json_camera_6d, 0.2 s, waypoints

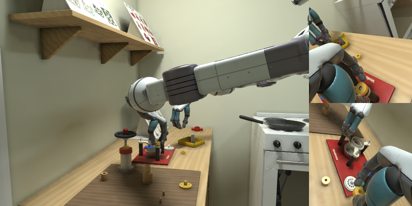R 158 132 1513, 0 99 12, -86 6 -51, 17, tips 22 39 153, 33 77 154, 8 75 154. L 14 192 1283, 0 100 10, -73 7 -68, 33, tips 21 -31 153, 33 -84 155, 9 -84 154. Base. Camera 457, -1 -99 -12
{"right": {"position": [0.158, 0.132, 1.513], "rotation": [0.512, 0.100, -0.853, -0.859, 0.063, -0.508], "gripper": 0.017, "thumb": [0.022, 0.039, 0.153], "index": [0.033, 0.077, 0.154], "middle": [0.008, 0.075, 0.154]}, "left": {"position": [0.014, 0.192, 1.283], "rotation": [0.687, 0.073, -0.723, -0.727, 0.067, -0.684], "gripper": 0.033, "thumb": [0.021, -0.031, 0.153], "index": [0.033, -0.084, 0.155], "middle": [0.009, -0.084, 0.154]}, "base": [0.000, 0.000, 0.000]}

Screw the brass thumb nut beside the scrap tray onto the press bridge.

{"right": {"position": [0.159, 0.133, 1.512], "rotation": [0.498, 0.100, -0.861, -0.867, 0.060, -0.495], "gripper": 0.002, "thumb": [0.022, 0.051, 0.150], "index": [0.033, 0.070, 0.153], "middle": [0.009, 0.070, 0.152]}, "left": {"position": [0.016, 0.191, 1.282], "rotation": [0.906, 0.047, -0.422, -0.424, 0.107, -0.899], "gripper": 0.033, "thumb": [0.021, -0.031, 0.153], "index": [0.033, -0.084, 0.155], "middle": [0.009, -0.084, 0.154]}, "base": [0.000, 0.000, 0.000]}
